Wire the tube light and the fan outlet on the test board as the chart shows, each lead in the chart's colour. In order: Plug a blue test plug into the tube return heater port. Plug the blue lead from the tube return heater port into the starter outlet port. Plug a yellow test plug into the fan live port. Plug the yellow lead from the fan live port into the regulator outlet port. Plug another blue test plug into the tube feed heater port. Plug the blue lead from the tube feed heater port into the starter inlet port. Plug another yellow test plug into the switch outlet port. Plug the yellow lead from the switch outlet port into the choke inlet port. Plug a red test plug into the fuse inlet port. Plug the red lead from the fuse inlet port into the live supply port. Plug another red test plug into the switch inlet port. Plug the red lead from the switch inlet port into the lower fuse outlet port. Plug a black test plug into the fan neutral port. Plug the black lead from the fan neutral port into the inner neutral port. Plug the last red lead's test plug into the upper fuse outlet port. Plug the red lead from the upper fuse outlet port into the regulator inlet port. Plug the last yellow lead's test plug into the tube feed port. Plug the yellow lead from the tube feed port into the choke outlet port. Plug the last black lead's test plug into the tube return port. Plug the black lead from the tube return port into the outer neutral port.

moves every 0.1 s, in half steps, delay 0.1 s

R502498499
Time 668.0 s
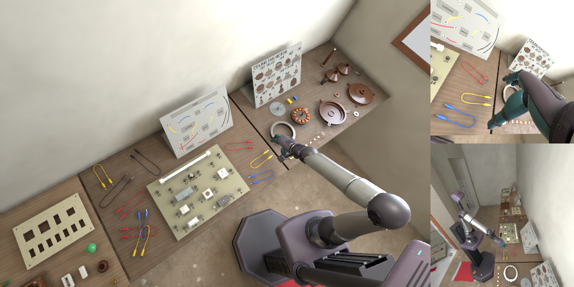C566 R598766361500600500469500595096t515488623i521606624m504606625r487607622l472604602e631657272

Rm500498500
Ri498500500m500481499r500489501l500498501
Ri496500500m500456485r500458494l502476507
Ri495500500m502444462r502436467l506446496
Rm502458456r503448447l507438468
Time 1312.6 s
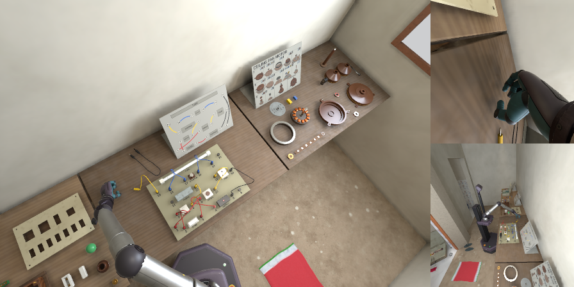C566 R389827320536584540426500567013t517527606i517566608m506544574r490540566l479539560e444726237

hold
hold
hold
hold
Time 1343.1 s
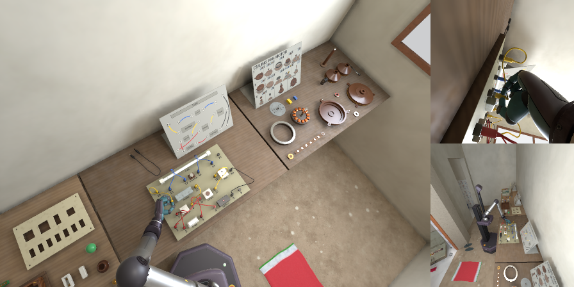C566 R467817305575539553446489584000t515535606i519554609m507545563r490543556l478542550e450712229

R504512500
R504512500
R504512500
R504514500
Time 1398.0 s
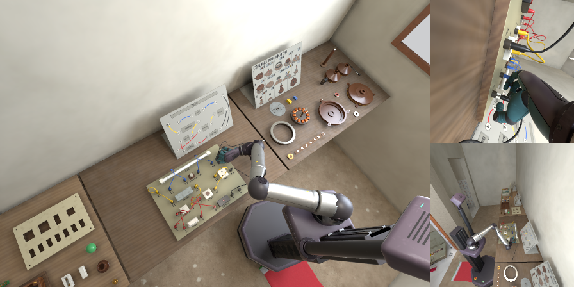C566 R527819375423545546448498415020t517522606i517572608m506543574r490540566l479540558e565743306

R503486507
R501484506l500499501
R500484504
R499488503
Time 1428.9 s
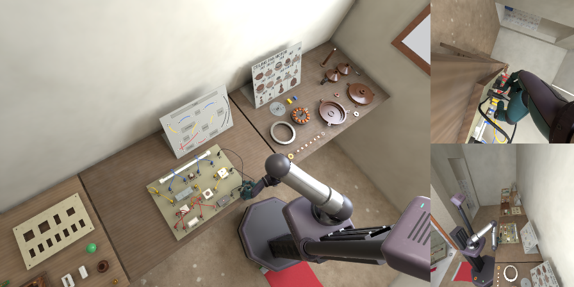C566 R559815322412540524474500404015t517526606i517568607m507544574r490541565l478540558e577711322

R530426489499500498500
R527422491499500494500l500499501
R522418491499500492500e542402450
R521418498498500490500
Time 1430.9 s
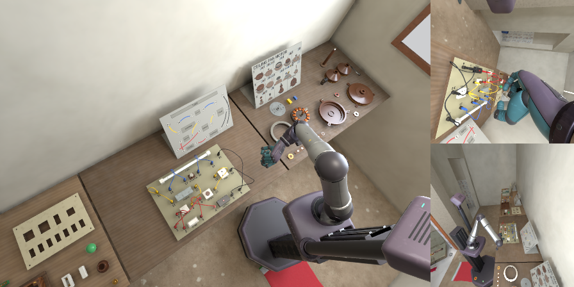C566 R574763353424564507491500400015t517526606i517568607m507544574r490540566l479539559e606672309

R507448551501494487500e519492514
R507456543500496489500
R509464531499496492500
R507476521499498494500
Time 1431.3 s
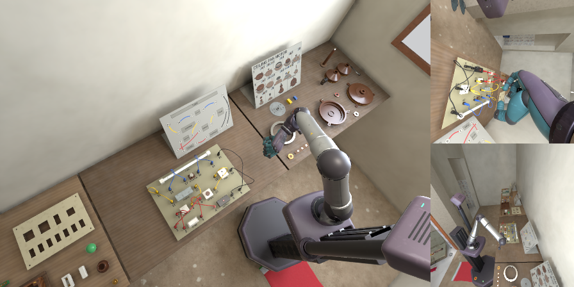C566 R575755361428569504494500400015t517526606i517568607m507544574r490540566l479539559e608671312

hold
hold
hold
R504498498
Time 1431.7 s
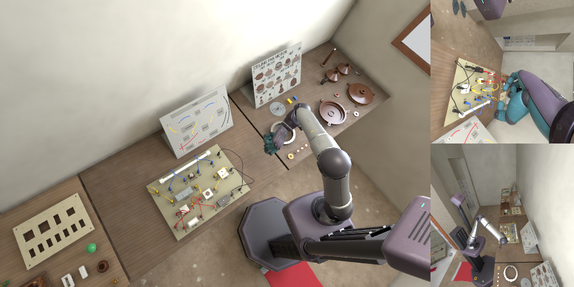C566 R576754362429571504495500400015t517526606i517568607m507544574r490540566l479539559e608671312

hold
hold
hold
hold
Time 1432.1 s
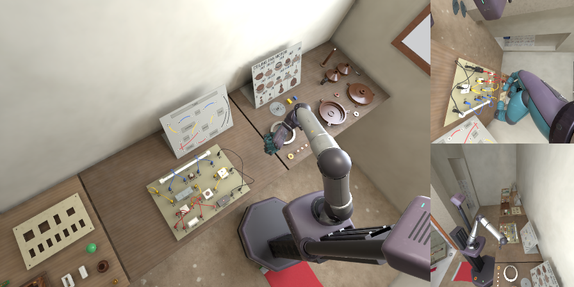C566 R576754362429571504494500400015t517526606i517568607m507544574r490540566l479539559e608671312

hold
hold
hold
hold
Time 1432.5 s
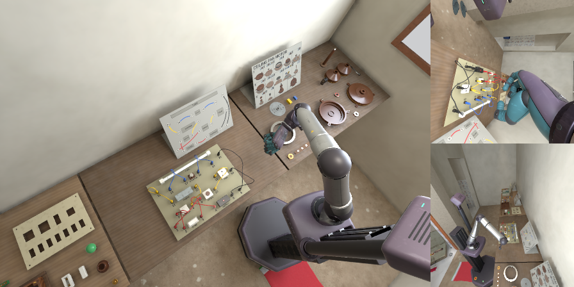C566 R576754362429571504494500400015t517526606i517568607m507544574r490540566l479539559e608671312

done
